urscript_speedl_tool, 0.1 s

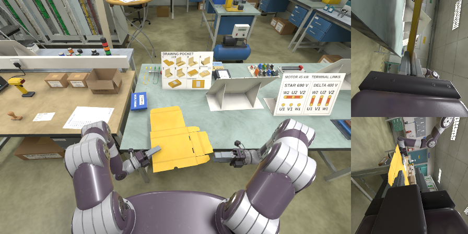R 198 669 304, -100 0 0, 0 -100 0, 32. L -97 741 385, 82 0 57, 0 -100 0, 7. Base. Head 0 50. Camera 828, 0 77 64, 100 0 0

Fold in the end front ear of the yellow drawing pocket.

speedl(in_tool([0.000, 0.000, 0.000, 0.00, 0.00, 0.00]), a=5) # right
rq_move(168) # right
speedl(in_tool([0.050, 0.135, 0.009, 0.03, -0.27, -0.05]), a=5) # left
rq_move(254) # left
set_base([0.000, 0.000, 0.00])
set_head([0.00, 0.00])
